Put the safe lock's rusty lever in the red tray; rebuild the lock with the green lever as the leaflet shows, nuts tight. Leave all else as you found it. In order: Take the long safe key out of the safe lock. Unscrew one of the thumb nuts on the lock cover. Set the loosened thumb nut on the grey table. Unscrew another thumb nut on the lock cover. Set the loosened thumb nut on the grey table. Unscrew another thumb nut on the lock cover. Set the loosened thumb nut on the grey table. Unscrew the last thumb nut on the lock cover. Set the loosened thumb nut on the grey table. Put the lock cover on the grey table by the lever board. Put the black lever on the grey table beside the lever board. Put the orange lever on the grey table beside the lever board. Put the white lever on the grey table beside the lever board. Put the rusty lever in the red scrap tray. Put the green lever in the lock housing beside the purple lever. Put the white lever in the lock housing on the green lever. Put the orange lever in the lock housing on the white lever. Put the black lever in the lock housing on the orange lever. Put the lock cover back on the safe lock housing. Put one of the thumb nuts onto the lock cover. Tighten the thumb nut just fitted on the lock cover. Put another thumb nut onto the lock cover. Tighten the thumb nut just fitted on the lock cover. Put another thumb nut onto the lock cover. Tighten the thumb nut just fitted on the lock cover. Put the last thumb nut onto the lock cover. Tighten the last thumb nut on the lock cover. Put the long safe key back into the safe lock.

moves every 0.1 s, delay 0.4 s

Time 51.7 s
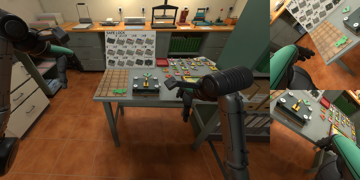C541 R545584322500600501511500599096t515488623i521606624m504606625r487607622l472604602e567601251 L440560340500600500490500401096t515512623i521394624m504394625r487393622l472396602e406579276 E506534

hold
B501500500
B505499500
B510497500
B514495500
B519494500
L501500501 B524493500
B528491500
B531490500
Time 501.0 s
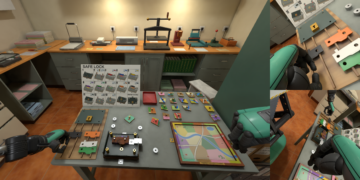C537 R573579289500600500400500508000t515559618i522544622m505540620r490542557l479542551e620574224 L414639319510599500501500400000t517464606i519446608m506456574r490460566l478461559e373539240 E506534

L500509500t500495500
L500508500t501499498i501503498r500500499
L500505500t501497497i501505497m500500497r500500497l501499498
Lt501497497
Lm500500497r500500497l501500497
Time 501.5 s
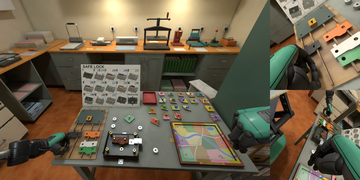C537 R573579289500600500400500508000t515559618i522544622m505540620r490542557l479542551e620574224 L414644319510599500501500400000t517460607i519448608m506456574r490460566l478461559e373541243 E506534

Lm500500497r500500497l500500498
Lm500500497r500500497l500500498
Lm500500497r500500497l500500498
Lm500500497r500499497l500499498
Lm500500497l500499498
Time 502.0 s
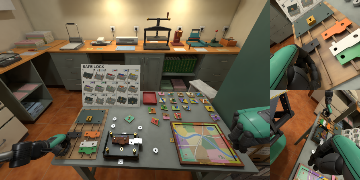C537 R573579289500600500400500508000t515559618i522544622m505540620r490542557l479542551e620574224 L414646319510599500501500400000t518460606i519449608m507456571r490460563l479460557e373541243 E506534

Ll500499498
Lm500499498r500499499
Lr500499499
Lr500499499
hold
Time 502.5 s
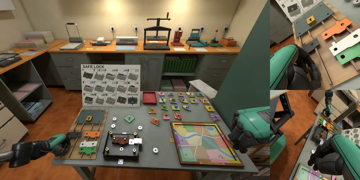C537 R573579289500600500400500508000t515559618i522544622m505540620r490542557l479542551e620574224 L414646319510599500501500400000t518460606i519449608m507456566r490459559l478459553e373541243 E506534

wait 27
L500493500
L500486500t500498499i500501499m500500502r500500502l501500502
L501484501t500504500i499493500m500503505r500503504l501502503
L502485501t500501500i499495500m500501505r500500505l500502505
L507487502498500500500t500507501i499491500m500500507r500501503l500501504
L513489504497500501500t500502500i500497500r500500502l500500503
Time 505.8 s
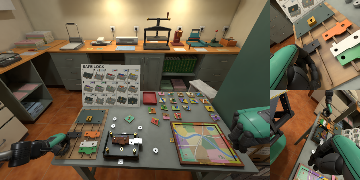C537 R573579289500600500400500508000t515559618i522544622m505540620r490542557l479542551e620574224 L414643319510599500501500400000t518460606i519449608m507455565r490458558l479459553e373540242 E506534

L521491506496500502500t500507501i499493500m500500503r500500502
L528491509496499503500t500503500i499497500m499500502r500500502l500500502
L532491509495499503500t500508501i499492500r500500502
L532491508495499504500t500503500i500498500r500500502
L531490508495499504500t499507500i499494500
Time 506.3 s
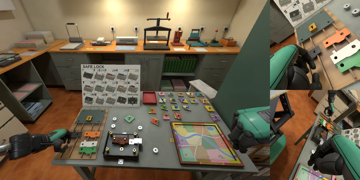C537 R573579289500600500400500508000t515559618i522544622m505540620r490542557l479542551e620574224 L419637321509600496501496400003t518466606i518440608m507456573r490460563l479461558e373540242 E506534

L529490507495499503500t500503499i500498500e508506528
L524492506496499502500t499507500i499493500
L517494505498500502500t499511501i499489501
L509498502t497515509i498485509
L502499501499500500500t498515514i498483517
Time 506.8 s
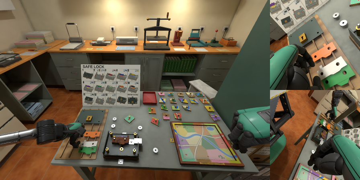C537 R573579289500600500400500508000t515559618i522544622m505540620r490542557l479542551e620574224 L435632325503599487504487401015t517475607i517432608m506456575r490459566l479461560e376545256 E506534

Lt501516515i499488514
Lt503510509i500494507
Lt501504503i500496501
Lt500501500i501497500
Lt499503500i502495500m500500509
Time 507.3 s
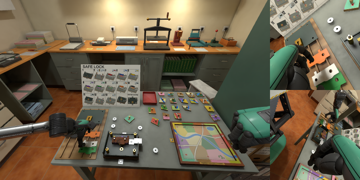C537 R573579289500600500400500508000t515559618i522544622m505540620r490542557l479542551e620574224 L440631326501599485504485401047t515495621i515409624m506456575r490459566l479461560e378546261 E506534

Lt499508500i505492500m499492529
Lt499510499i507491500m499465546
Lt499509499i507493499m500445538
Li504496499m502449519
Lm502469503
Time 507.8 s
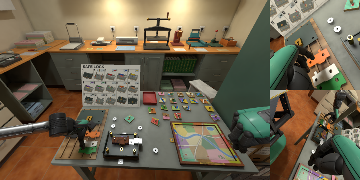C537 R573579289500600500400500508000t515559618i522544622m505540620r490542557l479542551e620574224 L440631326501599485504485401059t516503624i517402625m506456587r490459566l479461560e378546260 E506534

hold
hold
L501501499t500494501i500505501m500502500
L501503499t500491501i500509501m500508500
L501505500t500492501i500508501m500512500
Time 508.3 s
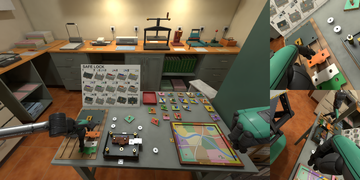C537 R573579289500600500400500508000t515559618i522544622m505540620r490542557l479542551e620574224 L440631326501599485504485401096t515512623i524394624m506395625r490459566l479461560e378546260 E506534

L500505501t500492500i500507500m500512500
L500504500t500489500i500510500m500512500
L499504500t500497500i500502500m500501500
L500504500t500492501i500505501m500504500r500500498l500500498
L500504500t500495500i500504500m500504500r500501500l501500500
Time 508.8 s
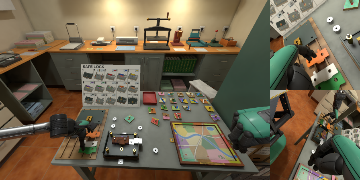C537 R573579289500600500400500508000t515559618i522544622m505540620r490542557l479542551e620574224 L440633326501599485504485401082t515502624i524404625m506406625r490459566l479461560e378546261 E506534

L500504500t500489500i500511500m500511500
L500505500t500491500i500510500m500512500r500500501l500500501
L500505500t500491500i500511500m500505500
L500505500t500498500i500505500m500505500
L501506500t500498500i500504500m500503500
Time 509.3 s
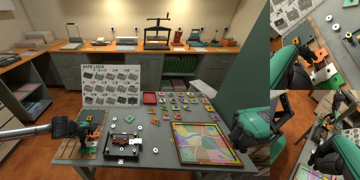C537 R573579289500600500400500508000t515559618i522544622m505540620r490542557l479542551e620574224 L440635326501599485504484401060t515490625i524415626m506416625r490460566l479461559e379547262 E506534

L501506499m500502500
L501506499t500494499i500505499m500503499r500500498l500500498
L500505500t500499500i500501500m500501500r499500500l501500500
L500505500t500499500r500500501
L500504500i500498500r500500501l500500501
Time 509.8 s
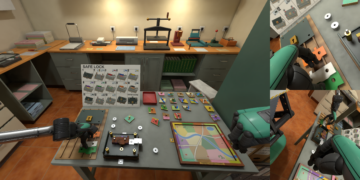C537 R573579289500600500400500508000t515559618i522544622m505540620r490542557l479542551e620574224 L440638326502599485504484401043t515483625i524425626m506425625r490460566l479461560e379548263 E506534

hold
hold
hold
hold
L500500500
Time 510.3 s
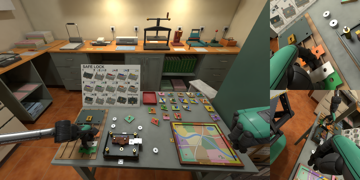C537 R573579289500600500400500508000t515559618i522544622m505540620r490542557l479542551e620574224 L440640326501599485504485401040t515481625i524426625m506426625r490460566l479461560e380549264 E506534

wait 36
L500501500
L500502500
L500503500
L499503500
L499504500
L499503500
hold
L500500500
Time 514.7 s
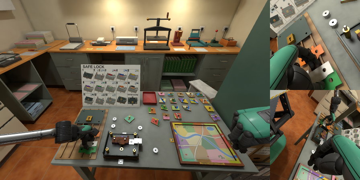C537 R573579289500600500400500508000t515559618i522544622m505540620r490542557l479542551e620574224 L440642326502599485504485401040t515481625i524426625m506426625r490460566l479461560e380549264 E506534

Lt500497500i500502500m500503500
Lt500494500i500505500m500505500
Lm500505500
Lt500495500i500505500m500505500
Lt500495500i500505500m500505500
Lt500500499i500502500m500500499
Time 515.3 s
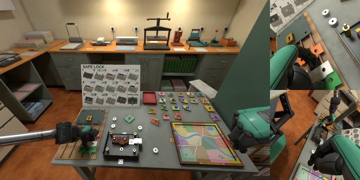C537 R573579289500600500400500508000t515559618i522544622m505540620r490542557l479542551e620574224 L440642326501599485504485401035t515478625i524428625m506428625r490460566l479461560e380550264 E506534

Lt500495499m500502499r500500499l500500499
Lt500491498i500502499m500503499r500500497l500500497
Ll501500497
Li499503499m500504499r500500497
Lr500500497l501499498
Ll500500498
Li500502500m500503499r500500497l500500498
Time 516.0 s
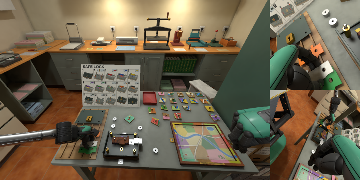C537 R573579289500600500400500508000t515559618i522544622m505540620r490542557l479542551e620574224 L440642326501599485504485401028t515475624i524432625m506432625r490460564l479461558e380550264 E506534

Lt501496499l500500498
Lr500499498l500499498
Li500503499r500499498
hold
hold
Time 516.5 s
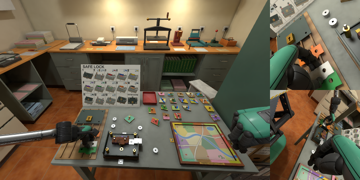C537 R573579289500600500400500508000t515559618i522544622m505540620r490542557l479542551e620574224 L440642326501599485504485401022t515470624i523433625m507433625r490460560l479461555e380550264 E506534

Li500502500r500499499l500499499
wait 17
L500501501m500502500
L500500502t500499500i500501500m500501500
L500498502t500501500i500499500m500499500
L500497501501500500500t500499500i500499500
L500497499504501501500t500501500i500498500
L500498497507502501500t500502500i500498500m500498500
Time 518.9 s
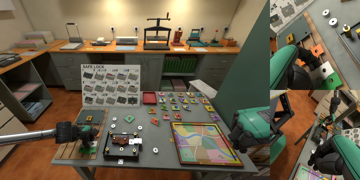C537 R573579289500600500400500508000t515559618i522544622m505540620r490542557l479542551e620574224 L440642327501599485504484401022t515471624i524434625m507434625r490458557l478459552e380550265 E506534

L500500497t500506500i500495500m500495500r500501502l500501501
L501501497502500500500t500507500i500495500m500494500r500500503l500500503
Li500496500r500501503l500500503
Lt500504500l500501503
Lr500500502l500500503
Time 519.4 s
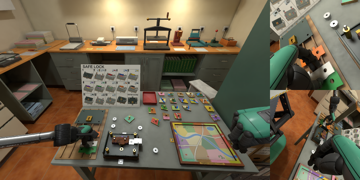C537 R573579289500600500400500508000t515559618i522544622m505540620r490542557l479542551e620574224 L440641326500600491502491400028t515474624i524430625m507431625r490459558l478459552e379549263 E506534

Lr500500502l500500502
Lr500500502l500500502
Lr500500502
Lr500500502
Lr500500503l501501502
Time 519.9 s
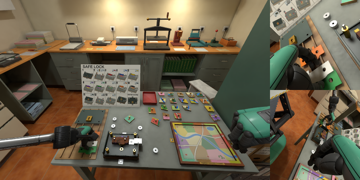C537 R573579289500600500400500508000t515559618i522544622m505540620r490542557l479542551e620574224 L440641326500600492503492400038t515480624i524427625m507426625r490459562l478459557e379550263 E506534

hold
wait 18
L500502500
L500503500
L500503500
L500503500
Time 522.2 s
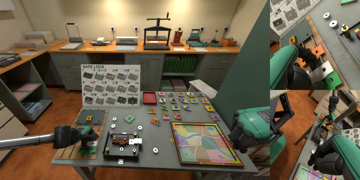C537 R573579289500600500400500508000t515559618i522544622m505540620r490542557l479542551e620574224 L440641326500600492503491400039t515480624i524427625m507426625r490459566l479461560e379550263 E506534

Lt500500501
hold
hold
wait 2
Lt501500500
hold
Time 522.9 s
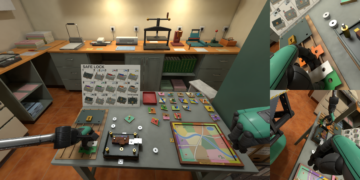C537 R573579289500600500400500508000t515559618i522544622m505540620r490542557l479542551e620574224 L440642326500600491503491400039t514480624i524427625m507426625r490459566l479461560e379550263 E506534

hold
hold
hold
hold
hold
Lt502499501
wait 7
Lt502500499
hold
hold
L500503499
hold
hold
hold
L500503499499500500500t501499501
L500503499497499500500
Lt501500501
hold
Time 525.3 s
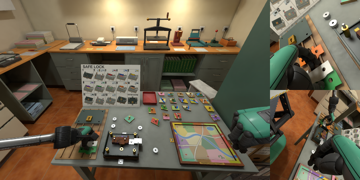C537 R573579289500600500400500508000t515559618i522544622m505540620r490542557l479542551e620574224 L440642326500600491503491400039t515480624i524427625m507426625r490459566l479461560e379550263 E506534

hold
L500502498t501497500i500502500m500502500
Lt500495500i500504500m500504500
Lt500495500i500504500
Lt500495500i500504500m500504500
L500503500t500494499i500505500m500504500
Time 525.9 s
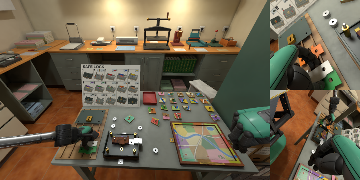C537 R573579289500600500400500508000t515559618i522544622m505540620r490542557l479542551e620574224 L440642326501599488504488401037t515479625i524427625m507427625r490459566l479461560e380550264 E506534

Lm500504500
Lt501498499i499500500m500499500
Lt501493499i499501500m500501500r500500499l500500499
Lt501490498i500502499m499502499r500500497l500500497
hold
